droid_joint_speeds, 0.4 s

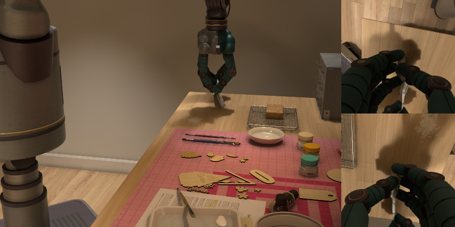R joints 5 59 6 82 -38 45 -118, 780 -171 102, 0 0 -100, -82 57 0, 0, tips 0 -14 231, 37 -3 231, 0 13 235, -37 0 232. L joints -24 82 -32 47 15 60 153, 878 -29 101, -1 0 -100, 82 -58 0, 0, tips 0 14 231, 37 2 231, 0 -14 236, -37 2 231. Torso joints 163. Camera -305 -1576 558, 50 81 -31, 85 -53 -1

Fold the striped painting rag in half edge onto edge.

[0.00, -0.05, 0.02, -0.01, 0.02, 0.06, -0.03, 1.00, 0.000, 0.000, 0.000, 0.000, 0.000, 0.000, 0.000, 0.000, 0.000, 0.000, 0.000, 0.000, 0.00, -0.01, -0.01, -0.07, -0.01, 0.08, 0.02, 1.00, 0.000, 0.000, 0.000, 0.000, 0.000, 0.000, 0.000, 0.000, 0.000, 0.000, 0.000, 0.000, 0.000]
